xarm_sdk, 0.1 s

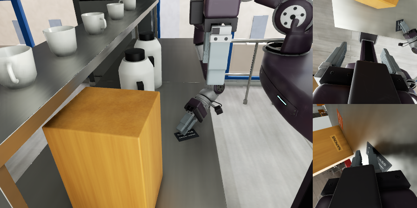R 377 -142 25, 56 62 -54, -36 -41 -84, 21. L 323 135 392, 0 0 -100, 0 -100 0, 94. Camera 376 530 546, 12 -85 -52, -99 -12 -4
right.set_servo_cartesian([377.0, -141.7, 24.7, -122.7, -0.4, -41.8])
right.set_gripper_position(191)
left.set_servo_cartesian([323.0, 134.7, 392.4, -180.0, 0.1, 0.0])
left.set_gripper_position(850)

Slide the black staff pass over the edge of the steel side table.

right.set_servo_cartesian([348.0, -140.3, 22.0, -123.1, 0.0, -41.6])
right.set_gripper_position(201)
left.set_servo_cartesian([323.1, 134.7, 392.6, -180.0, 0.0, 0.0])
